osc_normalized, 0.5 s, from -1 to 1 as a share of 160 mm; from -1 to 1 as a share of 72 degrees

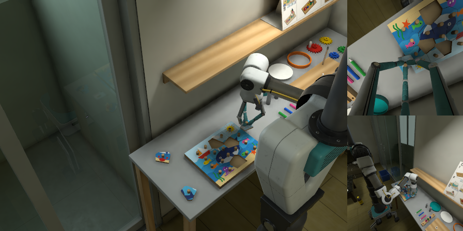R 432 -358 67, 0 0 -100, 86 50 0, 7, tips 0 -9 199, 9 6 199, -8 6 199. Base. Camera -224 515 1262, 54 -41 -73, -64 -77 -4

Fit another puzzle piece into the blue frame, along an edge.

[0.104, 0.495, 0.001, -0.002, 0.000, -0.722, 1.00, 0.000, 0.000, 0.000, -0.006, 0.000, -0.006, 0.000, 0.000, 0.000, 0.000, 0.000, 0.000]
